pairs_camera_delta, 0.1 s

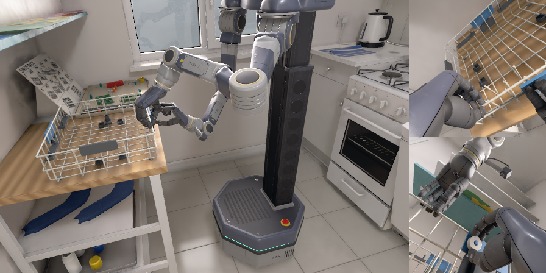R -197 -76 995, -95 21 -24, -6 -86 -50, 19, tips 14 30 123, 23 64 125, 6 64 125, -11 43 56, -22 42 51. L -191 -51 892, 6 87 50, 95 -20 24, 0, tips 16 -40 124, 21 -55 125, 4 -55 125, -12 -54 122, -27 -52 109. Base. Camera 1328, -6 -86 -50

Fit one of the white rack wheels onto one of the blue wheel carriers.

R: position x=-3 y=+1 z=+1 rotation rx=-0.1 ry=+0.2 rz=+0.1 grip=-15 thumb thumb_x=+1 thumb_y=+14 thumb_z=-4 index index_x=-1 index_y=-7 index_z=-2 middle middle_x=+0 middle_y=-6 middle_z=-2 ring ring_x=+0 ring_y=+0 ring_z=+0 little little_x=+1 little_y=-1 little_z=+1 | L: position x=+0 y=+1 z=+1 rotation rx=+0.0 ry=-0.1 rz=-0.2 thumb thumb_x=+2 thumb_y=-14 thumb_z=-5 index index_x=+0 index_y=+8 index_z=-3 middle middle_x=+1 middle_y=+5 middle_z=-3 ring ring_x=+0 ring_y=+4 ring_z=-2 little little_x=+0 little_y=+0 little_z=+0 | base forward=+0 left=+0 turn_left=+0.0
